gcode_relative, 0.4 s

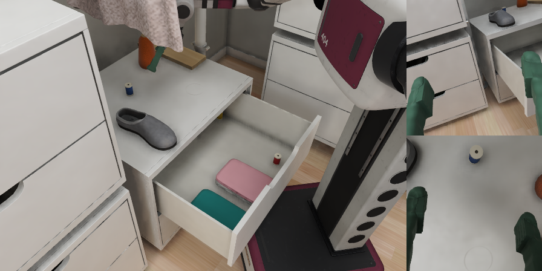R 460 -460 389, 43 -13 -89, -29 -96 0, 100. L 299 326 339, 53 -84 -7, -84 -54 2, 100. Camera 461 520 1020, -12 -69 -72, -99 15 1

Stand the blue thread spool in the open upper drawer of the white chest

T2 G91 G1 X0.0 Y-0.1 Z-34.7
